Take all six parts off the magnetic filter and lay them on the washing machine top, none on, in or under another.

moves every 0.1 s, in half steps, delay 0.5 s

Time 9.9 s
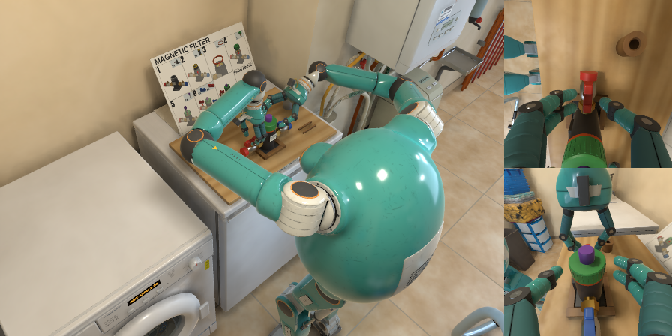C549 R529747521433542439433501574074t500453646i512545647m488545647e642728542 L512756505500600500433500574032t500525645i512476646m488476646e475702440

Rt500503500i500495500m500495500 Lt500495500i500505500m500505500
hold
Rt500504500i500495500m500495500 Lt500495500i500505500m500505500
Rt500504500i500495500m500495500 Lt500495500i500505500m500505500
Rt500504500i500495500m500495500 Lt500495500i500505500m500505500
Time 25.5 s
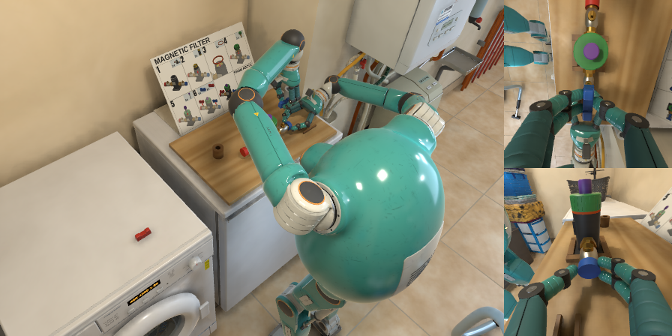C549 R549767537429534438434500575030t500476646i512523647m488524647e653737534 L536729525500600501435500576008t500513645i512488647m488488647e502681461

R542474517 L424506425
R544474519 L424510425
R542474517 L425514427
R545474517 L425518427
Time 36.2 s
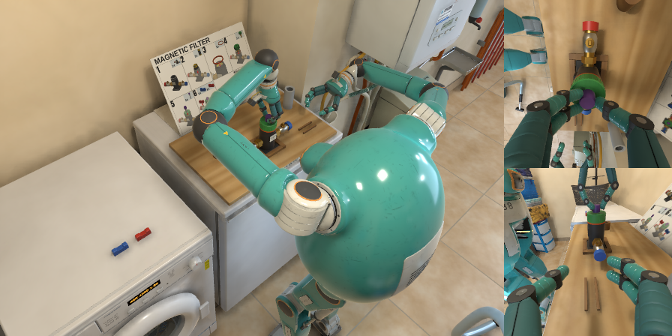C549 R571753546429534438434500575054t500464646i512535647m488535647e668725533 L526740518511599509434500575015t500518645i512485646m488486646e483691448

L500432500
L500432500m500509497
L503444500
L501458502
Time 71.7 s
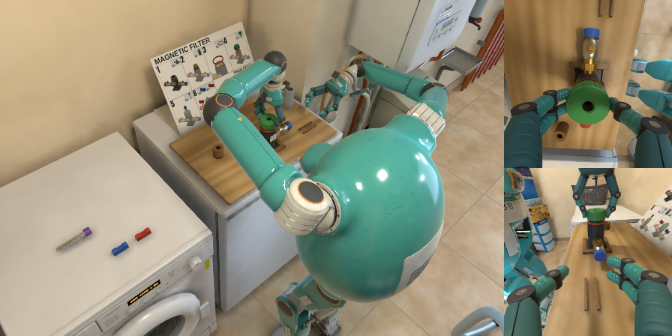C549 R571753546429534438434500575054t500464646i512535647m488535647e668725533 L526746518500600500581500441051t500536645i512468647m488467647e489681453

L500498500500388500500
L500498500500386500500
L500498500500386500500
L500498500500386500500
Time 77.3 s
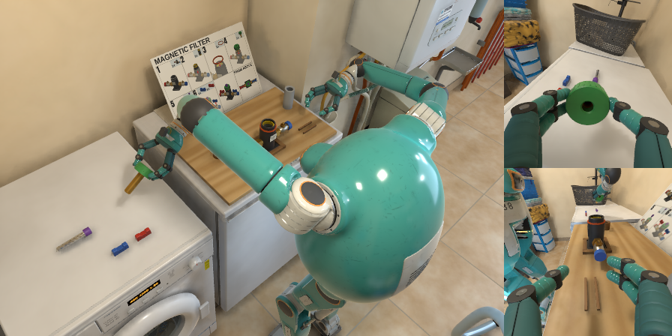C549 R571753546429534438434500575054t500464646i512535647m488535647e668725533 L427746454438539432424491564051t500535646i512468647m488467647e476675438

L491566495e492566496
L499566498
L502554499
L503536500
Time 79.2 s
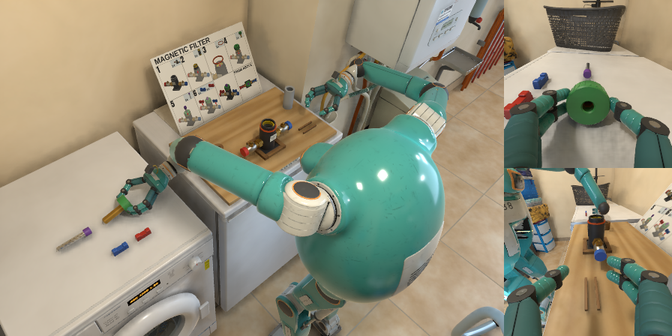C549 R571754546429534438434500575054t500464646i512535647m488535647e668725533 L415774446427526437434500575054t500538646i512467646m488466647e472702435

L512476511t500500499
L521454519502500499500t500499500
L526426523507500492500
L527406524513500484500t500499500
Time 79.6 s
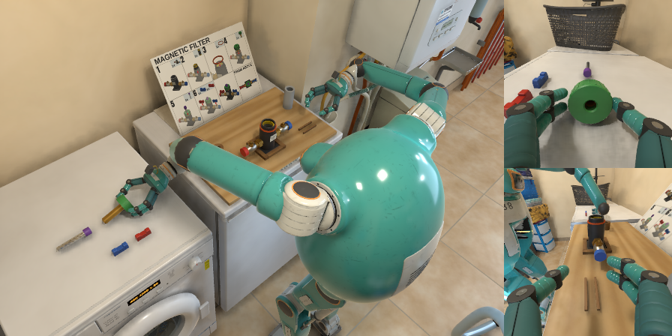C549 R571753546429534438434500575054t500464646i512535647m488535647e668725533 L415774446427527437434500575068t500544646i512460647m488459647e472703435

L530398524519498479500
L536406525521498475500i500501500m500501500
L553422534523500474500t500499500
L569442544523500474500
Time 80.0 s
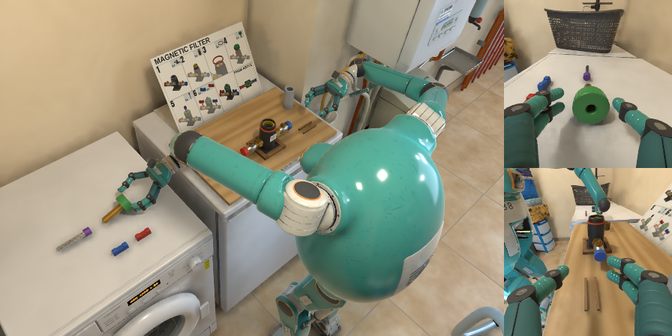C549 R571754546429534438434500575054t500464646i512535647m488535647e668725533 L418765449428530437435500576070t500545645i512457646m488458647e471694435

L583464551521498475500
L587480553520498476500
L590488553520500476500
L588488552520500476500
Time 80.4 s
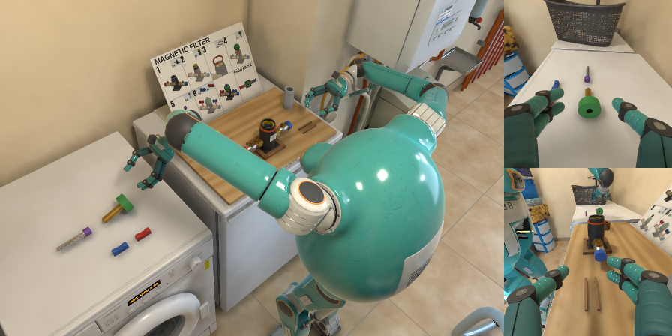C549 R571753546429534438434500575054t500464646i512535647m488535647e668725533 L429744457436554445435500576069t500544645i512458646m488458647e469673427

L590488553521500475500e516482513
L588488552521498475500
L588486552521498475500
L587490550520500476500
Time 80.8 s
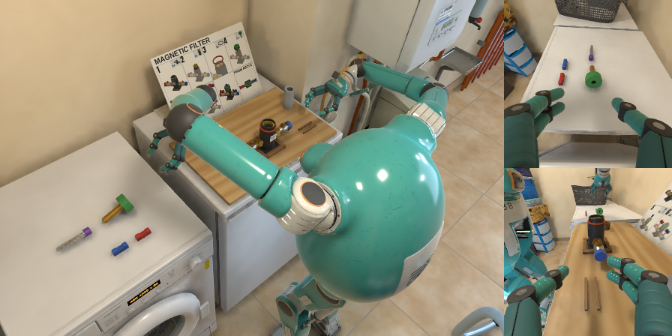C549 R571754546429534438434500575054t500464646i512535647m488535647e668725533 L448740468447572454435500576068t500543645i512458646m488458647e471667427

L587490550520500476500
L587490550521500475500
L588488552521500475500
L588488552521500478500
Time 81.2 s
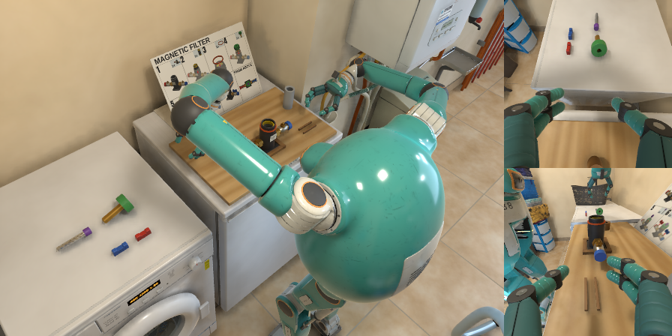C549 R571754546429534438434500575054t500464646i512535647m488535647e668725533 L468737480462586466434500575068t500543645i512458646m488458647e474664430

L587488553521500478500
L587490553521500475500
L587496553521500475500e512504521
L583502551520500476500
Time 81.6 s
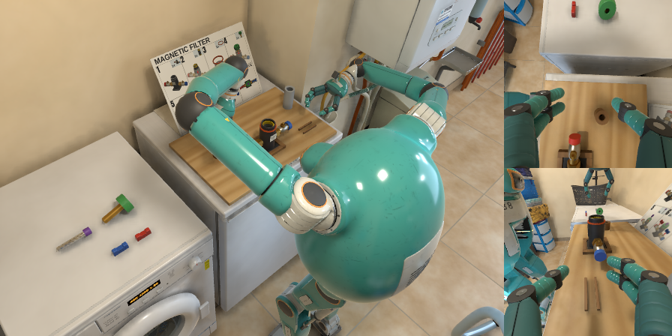C549 R571753546429534438434500575054t500464646i512535647m488535647e668725533 L485735490475595478434500575068t500543645i512458646m488458647e477664433

L573506549513500484500
L562508545508500491500
L555516543
L551522541
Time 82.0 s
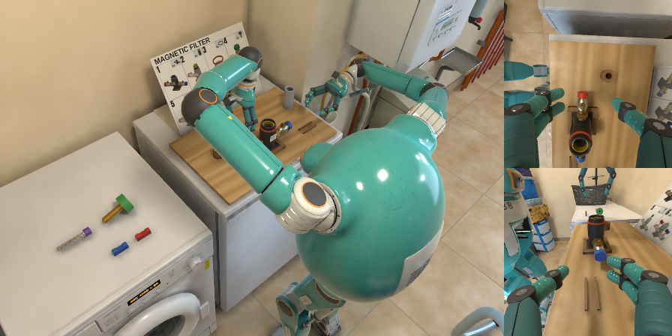C549 R571753546429534438434500575054t500464646i512535647m488535647e668725533 L505734501492599493434500575068t500543645i512458646m488458647e480665438

L543522537
L534520529
L519512518
hold
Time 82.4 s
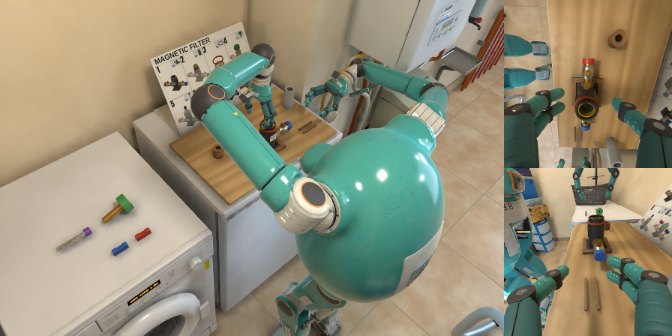C549 R571753546429534438434500575054t500464646i512535647m488535647e668725533 L521736513500600500434500575068t500543645i512458646m488458647e485668446

hold
hold
L500520500
L498538501500498500500
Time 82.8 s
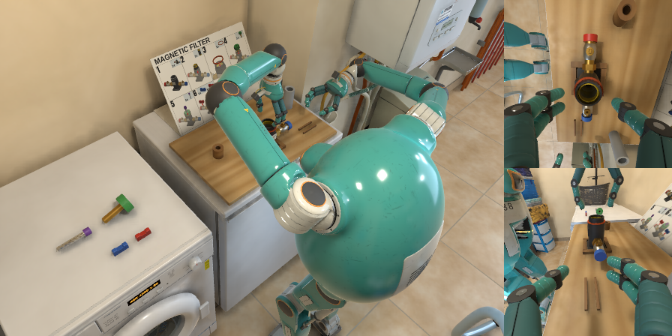C549 R571753546429534438434500575054t500464646i512535647m488535647e668725533 L527740518500600500434500575068t500543645i512458646m488458647e492671452

L500542500
L500534500
L500530500
L499526498
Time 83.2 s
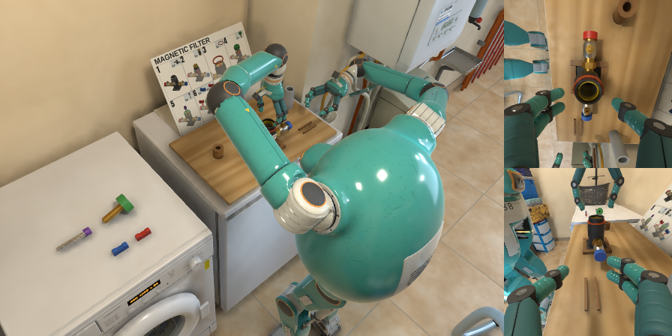C549 R571753546429534438434500575054t500464646i512535647m488535647e668725533 L527742518500600500434500575068t500543645i512458646m488458647e492672453

L500514500
hold
L500500500
Lt500496500i500504500m500504500
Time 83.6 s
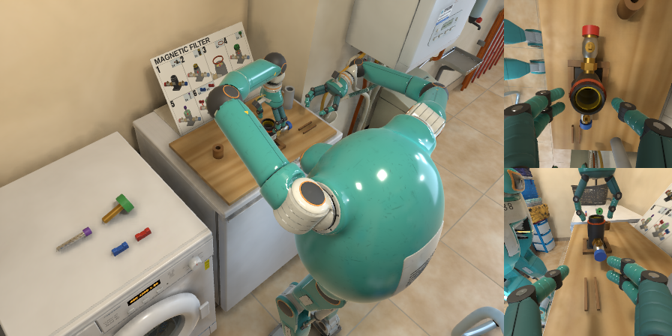C549 R571753546429534438434500575054t500464646i512535647m488535647e668725533 L527749518500600500434500575068t500543645i512458646m488458647e492676454

Lt500495500i500505500m500505500
Lt500495500i500505500m500505500
Lt500495500i500505500m500505500
Lt500495500i500505500m500505500
Lt500495500i500505500m500505500
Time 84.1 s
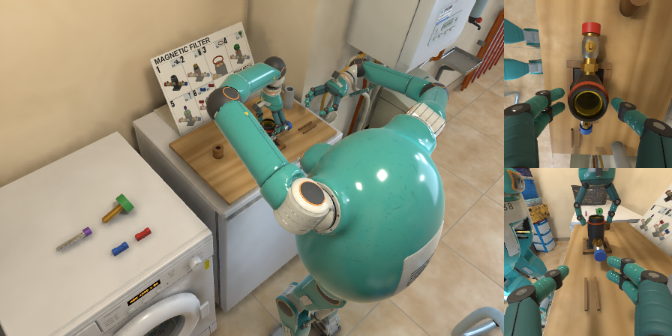C549 R571753546429534438434500575054t500464646i512535647m488535647e668725533 L527751518500600500434500575067t500543645i512459646m488459647e492677454

Lt500501500i500505500m500505500
Lt500498500i500501500m500501500
Lt500494499i500503499m500503499
Lt500489498i500504499m500504499
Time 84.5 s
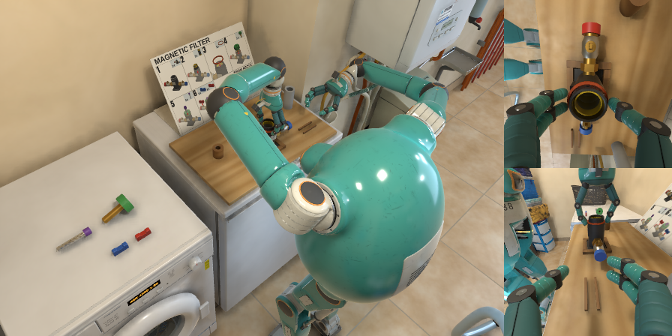C549 R571753546429534438434500575054t500464646i512535647m488535647e668725533 L526751518500600500434500575055t500537646i512464647m488465647e492677454

Li500506499m500506499
Lt500490498i500507499
Lm500507499
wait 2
L500490500
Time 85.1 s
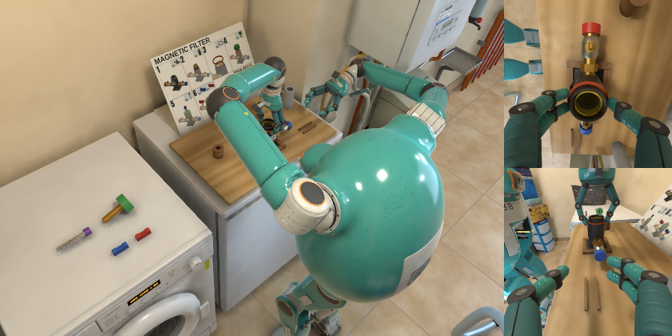C549 R571753546429534438434500575054t500464646i512535647m488535647e668725533 L526751518500600500434500575052t500536645i512466646m488467646e492677454

L500480500
L500474500
L500474500
L500472500
L500472500
L500482500
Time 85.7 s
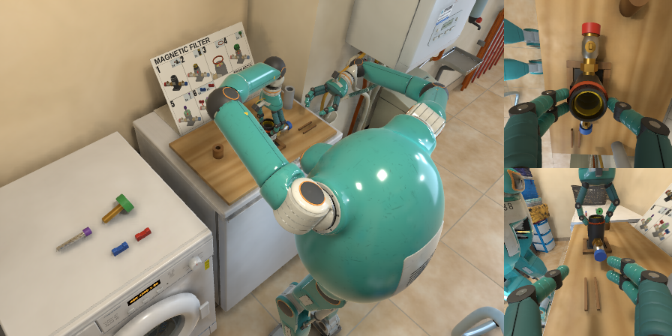C549 R571753546429534438434500575054t500464646i512535647m488535647e668725533 L526750518500600500434500575052t500536645i512466646m488467646e492676454

hold
hold
L479496484
L457492463
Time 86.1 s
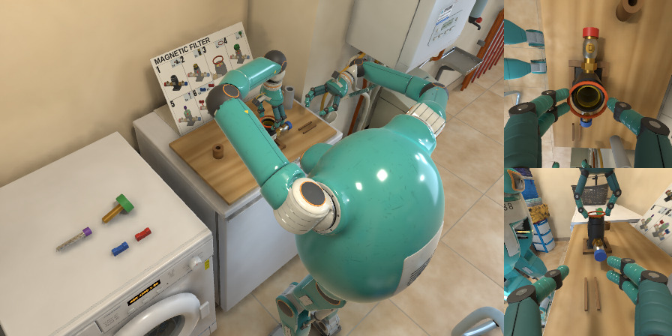C549 R571753546429534438434500575054t500464646i512535647m488535647e668725533 L526744518500600500434500575052t500536645i512466646m488467646e492673453

L436492444
L425492432
L422494429
L422498427e444486419
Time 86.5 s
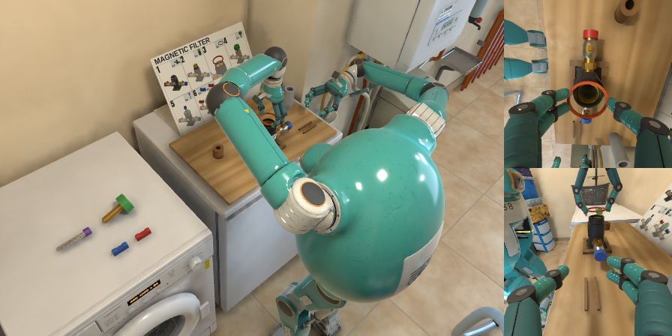C549 R571754546429534438434500575054t500464646i512535647m488535647e668725533 L525742517500600500434500575052t500536645i512466646m488467646e490672451

L424504425
L425508424
L424518422
L423524424
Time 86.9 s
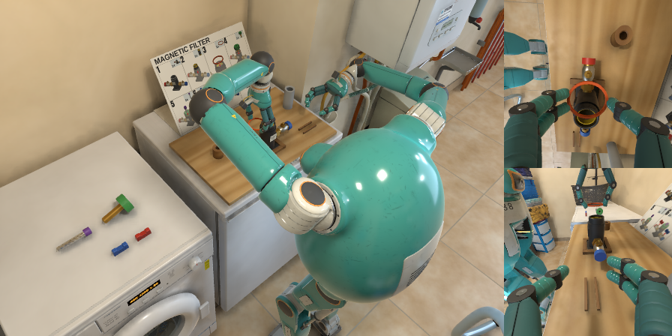C549 R571753546429534438434500575054t500464646i512535647m488535647e668725533 L510740503500600501434500575052t500536645i512466646m488467646e477669437

L424526422
L427524426
L427524426e483506416
L425524424
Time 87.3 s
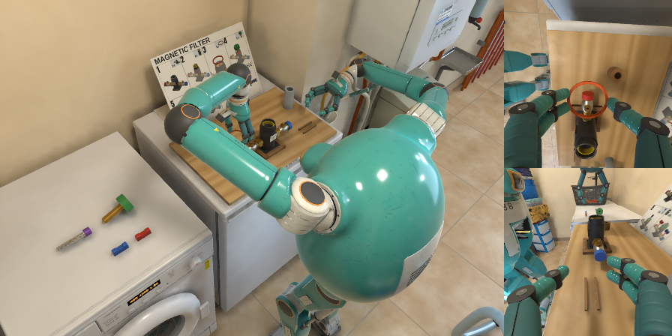C549 R571753546429534438434500575054t500464646i512535647m488535647e668725533 L496741489500600501434500575052t500536645i512466646m488467646e467669419

L425524424
L427524426
L427524426
L428524427
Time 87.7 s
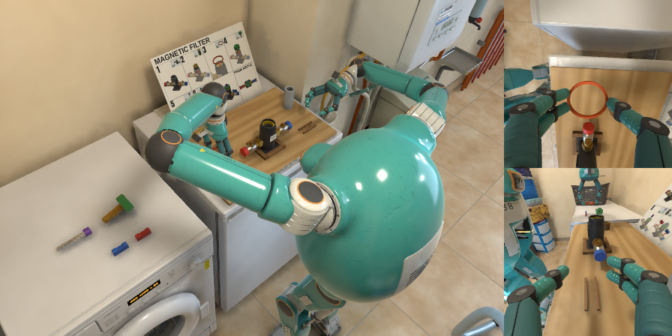C549 R571753546429534438434500575054t500464646i512535647m488535647e668725533 L479747473500600500434500575052t500536645i512466646m488467646e461671400

L428526427
L432530429e509504444
L445542442
L463552463
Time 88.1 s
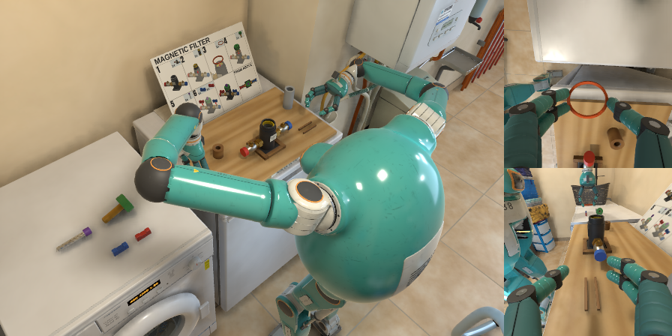C549 R571754546429534438434500575054t500464646i512535647m488535647e668725533 L463752457500600500434500575052t500536645i512466646m488467646e460674382

L481562482
L492566493
L499556498
L502542499
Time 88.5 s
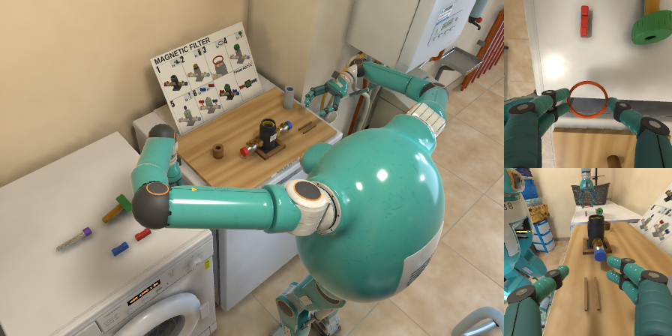C549 R571754546429534438434500575054t500464646i512535647m488535647e668725533 L448758441501600500434500575052t500536645i512466646m488467646e461676371

L502532499
L500524500501500502500
L500514500
hold
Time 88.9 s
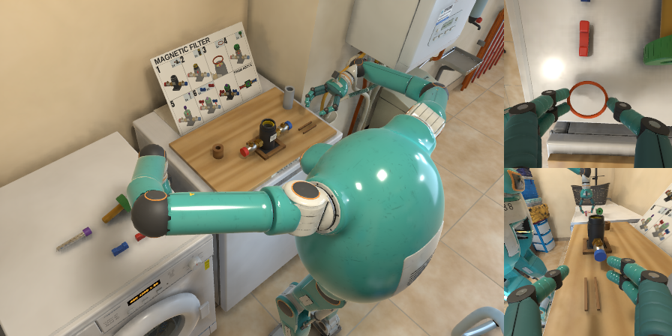C549 R571754546429534438434500575054t500464646i512535647m488535647e668725533 L444773438500600500434500575052t500536645i512466646m488467646e460681372

hold
Lt500495500i500504500m500503500
L498504501t500499500i500500501m500500501
Lt500501500i500498500m500498500
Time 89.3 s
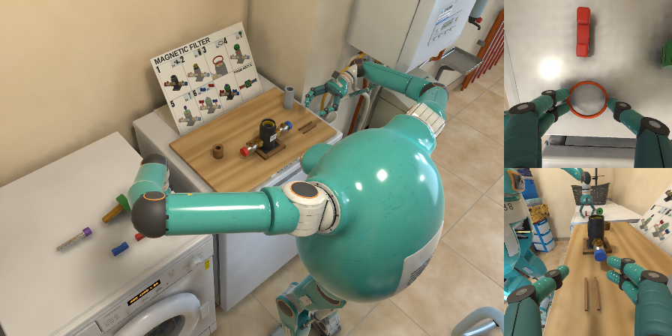C549 R571753546429534438434500575054t500464646i512535647m488535647e668725533 L445778437500600500434500575052t500536645i512466646m488467646e459683373

Lt500503500i500497500m500497500
Lt500504500i500496500m500496500
L502500499t500506500i500493500m500492500
L502476499i500492500m500491500
L501446502t500503500i500492500m500491500
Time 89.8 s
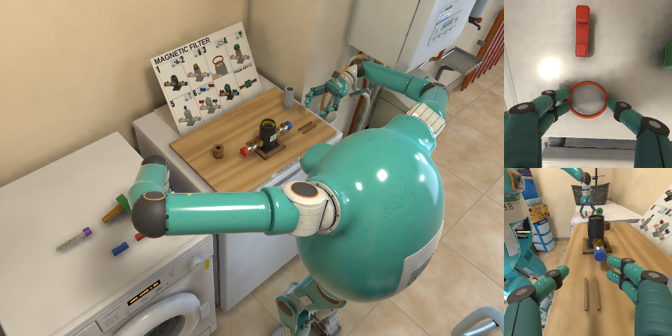C549 R571754546429534438434500575054t500464646i512535647m488535647e668725533 L444778438500600500434500575054t500537645i512465647m488466646e459683374

L510416510i500497500m500497500
L525406518t500495500i500505500m500505500e511462494
L543414537t500488500i500512500m500512500e506466513
L558432553t500488500i500512500m500512500e500474531
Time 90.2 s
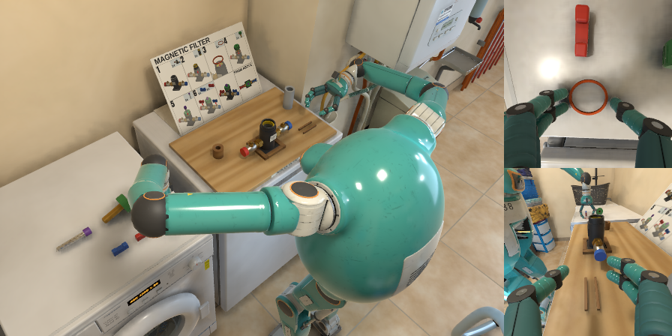C549 R571754546429534438434500575054t500464646i512535647m488535647e668725533 L444775437500600500434500575067t500543645i512459646m488459646e459683373

L571454566t500488500i500512500m500512500e495482551
L576466572t500488500i500512500m500512500
L579472575t500488500i500512500m500512500
L580476574t500489500i500512500m500512500
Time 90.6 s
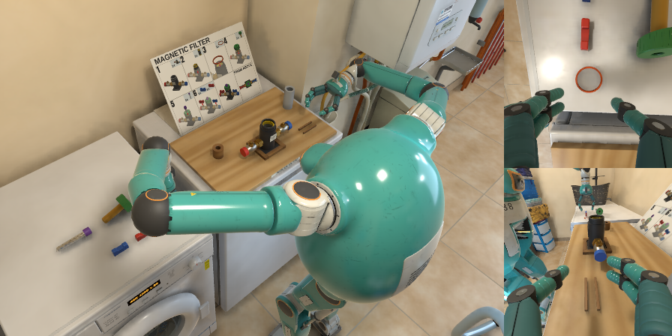C549 R571753546429534438434500575054t500464646i512535647m488535647e668725533 L451756443499600501434499575055t500536646i512464646m488464646e461675371

L579476572t500495500i500505500m500505500
L578476571t500497500i500505500m500505500e510484582
L578478571t500497499i500502499m500502499e515482585
L579476572t500494498i500504499m500504499e519484587
